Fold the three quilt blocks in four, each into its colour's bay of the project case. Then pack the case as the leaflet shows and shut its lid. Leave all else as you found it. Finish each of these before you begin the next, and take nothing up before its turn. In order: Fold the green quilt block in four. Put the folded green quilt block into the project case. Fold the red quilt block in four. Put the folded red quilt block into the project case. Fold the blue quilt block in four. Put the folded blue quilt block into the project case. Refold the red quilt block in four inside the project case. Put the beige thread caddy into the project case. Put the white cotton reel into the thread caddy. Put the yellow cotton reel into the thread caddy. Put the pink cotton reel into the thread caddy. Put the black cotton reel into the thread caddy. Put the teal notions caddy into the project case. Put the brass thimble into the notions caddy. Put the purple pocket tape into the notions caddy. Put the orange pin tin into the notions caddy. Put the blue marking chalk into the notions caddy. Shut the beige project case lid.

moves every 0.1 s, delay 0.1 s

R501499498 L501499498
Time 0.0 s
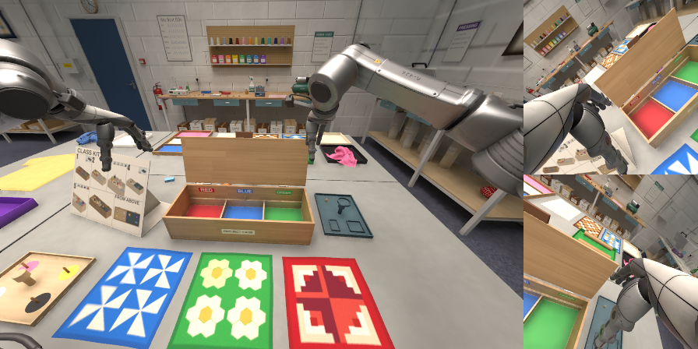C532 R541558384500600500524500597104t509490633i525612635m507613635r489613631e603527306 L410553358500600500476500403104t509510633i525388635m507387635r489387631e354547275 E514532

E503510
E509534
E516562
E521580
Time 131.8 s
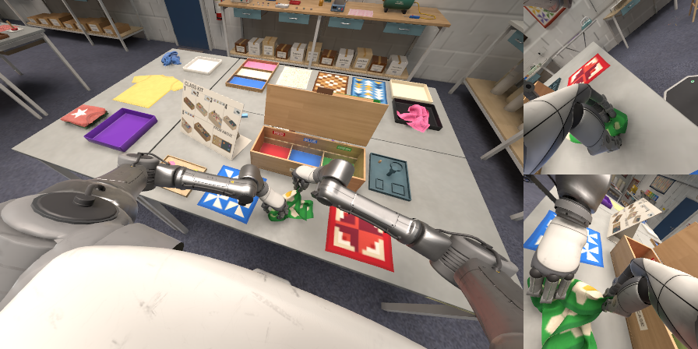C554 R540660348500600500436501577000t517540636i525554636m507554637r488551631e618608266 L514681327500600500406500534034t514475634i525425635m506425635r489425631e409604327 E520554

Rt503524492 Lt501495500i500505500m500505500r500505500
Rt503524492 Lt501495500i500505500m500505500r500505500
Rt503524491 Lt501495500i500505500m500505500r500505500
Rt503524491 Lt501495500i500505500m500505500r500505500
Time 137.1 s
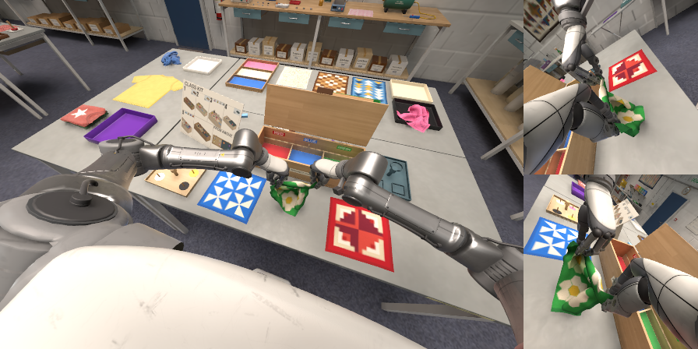C554 R553641342500600500445500583000t517540636i524554636m507554637r488551631e630600258 L516645345500600499400500497000t517458635i526446636m506446636r489449631e404593332 E520554

R509478498500504499500t503524492 L503475511500492501500t502479492
R508478498500504500500t503524491 L503474511501492501500t502479492
R509478499500504500500t503524491 L503474511501492500500t502479492
R509477500500503500500t503524491 L502474511500491500500t502479492
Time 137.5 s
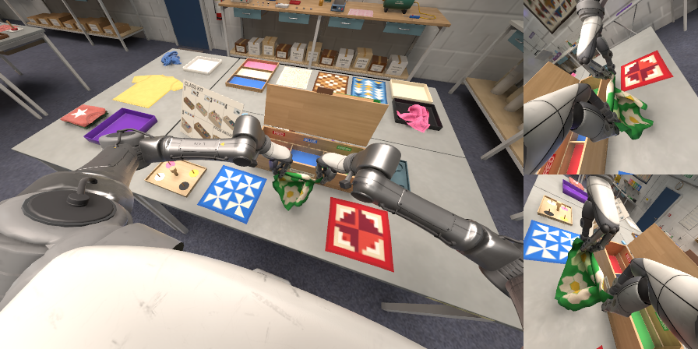C554 R557632341500600500450500587000t517540636i524555636m507554637r488551631e633596259 L518634350500600499401500485000t517457635i527445636m507443638r489451630e406589335 E520554

R508476501500503499500t503524491 L502474512500491501500t502479492
R508476501500504499500t503524491 L502474511500491501500t502479492
R507477501499504499500t503524491 L502474511501492501500t502479492
R506480501499503499500t503523491 L501479509501493501500t502479492
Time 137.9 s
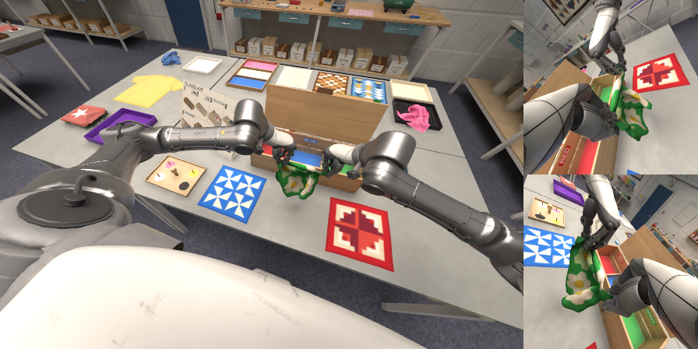C554 R559622342500600501455499589000t517540636i524555636m507554637r488551631e635591260 L520623354501600499404501473000t517457635i527445636m507440639r489451630e409585339 E520554

R504485500500502499500t503523492 L500484507501494501500t502479492
R503492498t503523492 L498491504t502479492
Rt503523492 Lt502479492
Rt503523492 L497500501t502479492
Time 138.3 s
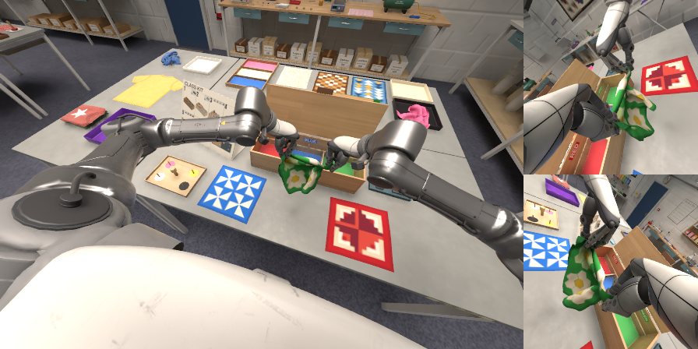C554 R560616343500600501458499591000t517541636i524555636m507554637r488551631e636588262 L522616357501600500406501467000t517457635i527445636m508440639r489451630e411582341 E520554

Rt503523492 Lt502479492
Rt503523492 Lt502479492
Rt503523492 Lt502479492
Rt503523492 Lt502479492
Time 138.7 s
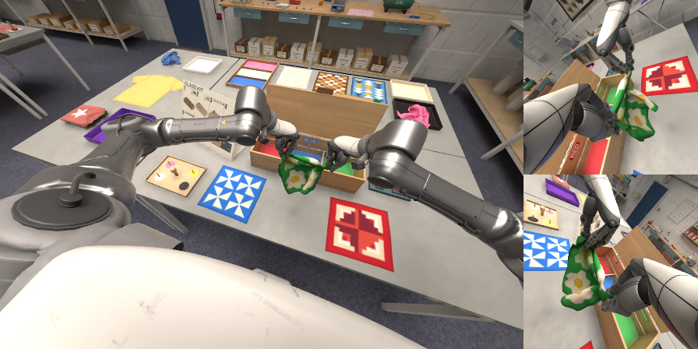C554 R560616343500600501458499591000t517541636i524556636m507554637r488551631e636588263 L522616357501600500406501467000t517457635i527445636m508440639r489451630e411582341 E520554

Rt503523492 Lt502479492
Rt503523492 Lt502479492
Rt503523492 Lt502479492
Rt503523492 Lt502479492
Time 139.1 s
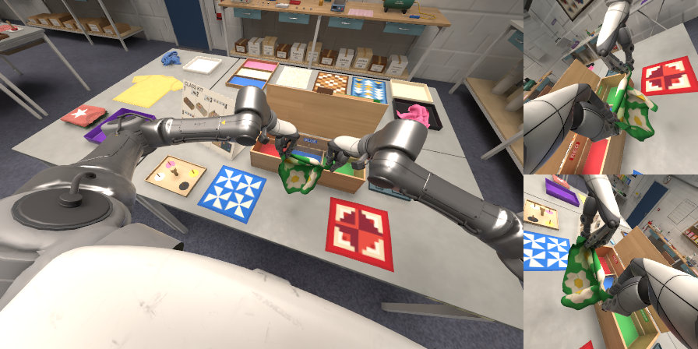C554 R560616343500600501458499591000t517541636i524556636m507554637r488551631e636588263 L522616357501600500406501467000t517457635i527445636m508440639r489451630e411582341 E520554

Rt503523492 Lt502479492
Rt503523492 Lt502479492
Rt503523492 Lt502479492
Rt503523492 Lt502479492
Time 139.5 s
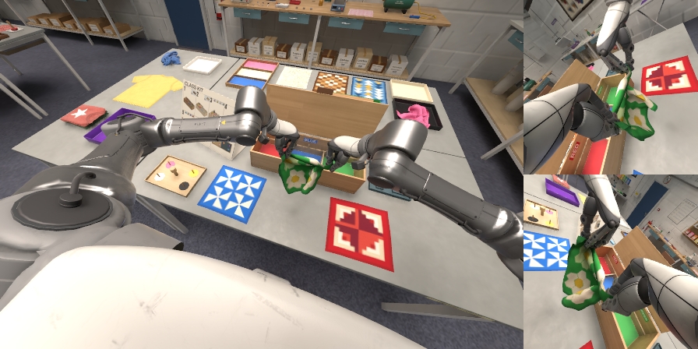C554 R560616343500600501458499591000t517541636i524556636m507555637r488551631e636588263 L522616357501600500406501467000t517457635i527445636m508440639r489451630e411582341 E520554

Rt503523491 Lt502479492
Rt503523491 Lt502479492
Rt503523492 Lt502479492
Rt503523492 Lt502479492
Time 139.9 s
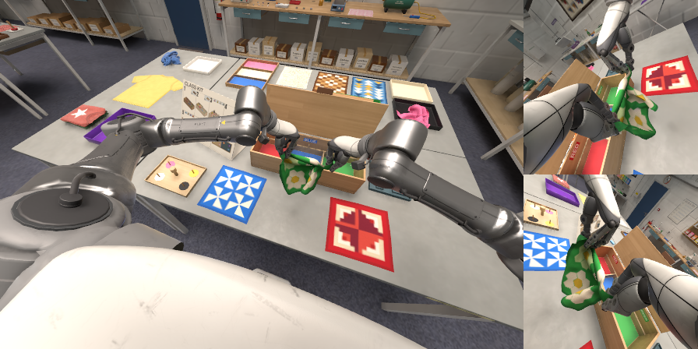C554 R560616343500600501458499591000t517541636i524556636m507555637r488551631e636588262 L522616357501600500406501467000t517457635i527445636m508440639r489451630e411582341 E520554

Rt503523492 Lt502479492
R503502501t503523492 L498502503t502479492
R505505508t503523492 L501506510t502479492
R506509515t503523492 L504510516t502479492
R506513519t503523491 L506513519t502479492
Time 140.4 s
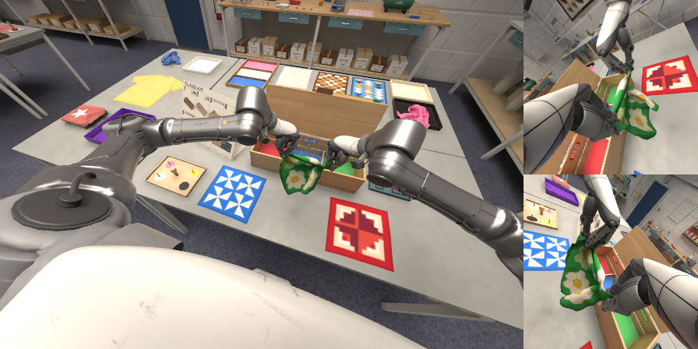C554 R561617345500600501458500591000t517541636i524556636m507555637r488551631e635588263 L522617359501600500406501467000t517457635i527445636m508440639r489451630e412583342 E520554

R505516517t503523491 L506516518t502479492
R504518512t503523491i498487495 L504518513t502479492
R502519505500500500500t503523491 L501519506t502479492e504507498
R500520497t503523491 L498521498t502479492
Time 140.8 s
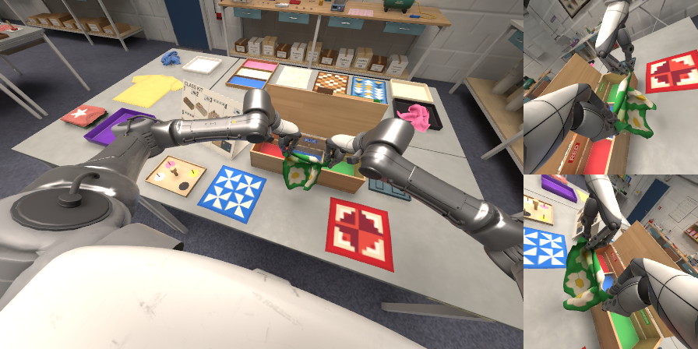C554 R562623352500600500458500591000t517541636i524555636m507554637r488551631e633590265 L525623365500600499406500467000t517457635i527445636m507442638r489451630e415585341 E520554

R498522491t503523491 L496523492t502479492
R497524488t503523492 L495524490t502479492
R496524487t503523492 L494524488t502479492
R496522486t503523492e498511490 L493522487t502479492
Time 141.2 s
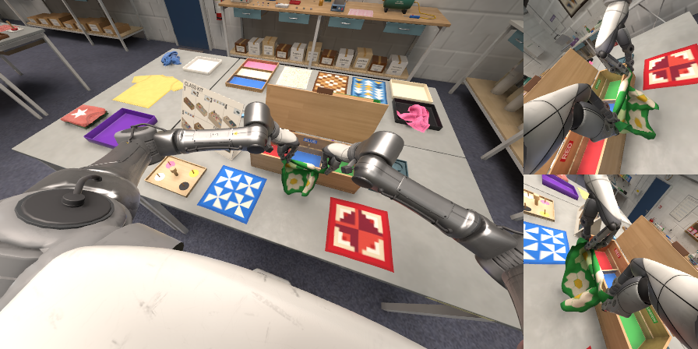C554 R562632350500600500459500591000t517541636i524555636m507554637r488551631e631596262 L525633363500600500406500466000t517457635i527445636m507442638r489451630e414590339 E520554

R495520485t503523491 L493521486t502479492
R495520484t503523491 L493520485t502479492
R495519483t503523492 L493520485t502479492
R496519482t503523492 L492519484t502479492
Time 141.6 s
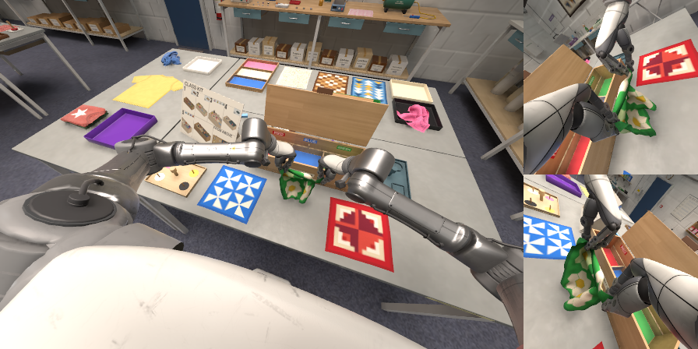C554 R559641345500600500459500591000t517541636i524555636m507554637r488551631e630601257 L523641358500600500406500466000t517457635i527445636m507443638r489451630e412596334 E520554

R495519482t503523492 L492518483t502479492
R494518481t503523492 L492518482t502479492
R494518479t503523491 L492518481t502479492
R494518479t503523491 L492518481t502479492
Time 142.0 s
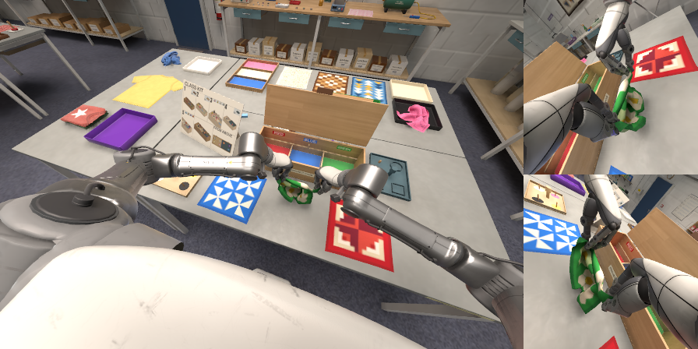C554 R557649338500600500459500591000t517541636i524555636m507554637r488551631e629606251 L520649351501600500406500466000t517457635i527445636m507442638r489451630e409602329 E520554

R494518480t503523491 L492517481t502479492
R494517480t503523492 L492517482t502479492
R494517480t503523492 L492517482t502479492
R494517481t503523492 L491517482t502479492
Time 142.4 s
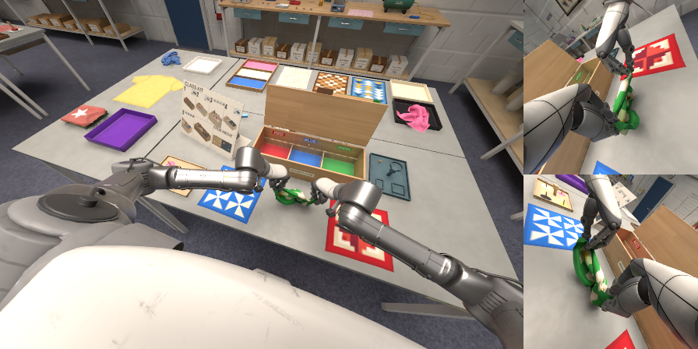C554 R554656330500600500459500591000t517541636i524555636m507554637r488551631e627612244 L518656343501600500406501466000t517457635i527445636m507442638r489451630e406607323 E520554

R494517481t503523492 L491517483t502479492
R494517480t503523492 L492517484t502479492
R494517480t503523492 L492518483t502479492
R494517480t503523491 L492518483t502479492
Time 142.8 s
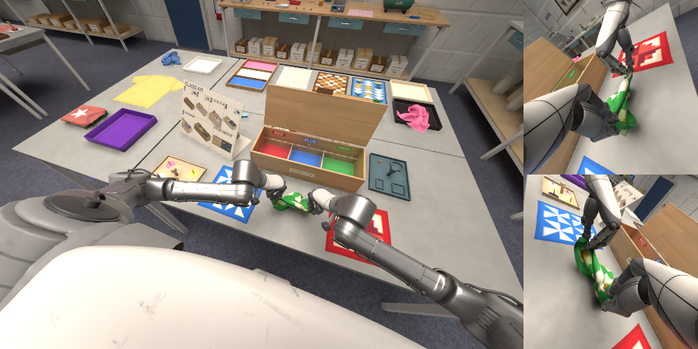C554 R552663323500600500459500591000t517541636i524555636m507554637r488551631e625617237 L515663336501600500406501466000t517457635i527445636m507442638r489451630e404612316 E520554

R494517480t503523491 L492517483t502479492
R494516480t503523491 L492516483t502479492
R494516479t503523492e496506485 L492516483t502479492
R494517479t503523492 L492516484t502479492
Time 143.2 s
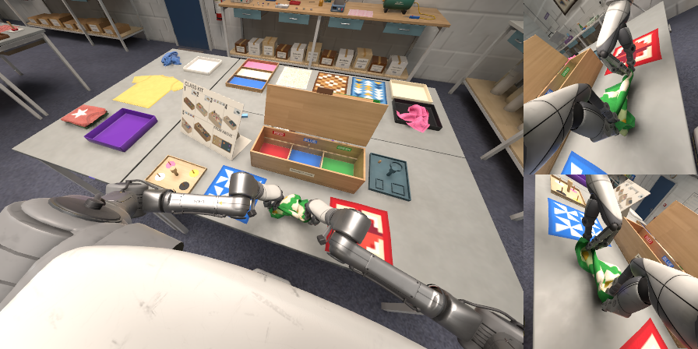C554 R549670315500600500459500591000t517541636i524555636m507554637r488551631e622621230 L512670329501600500406500466000t517457635i527445636m507442638r489451630e401616309 E520554

R494516480t503523492 L492516484t502479492
R495512484t503523492 L493513487t502479492
R497508488t503523492 L495508491t502479492
R499505493t503523491 L497504496t502479492
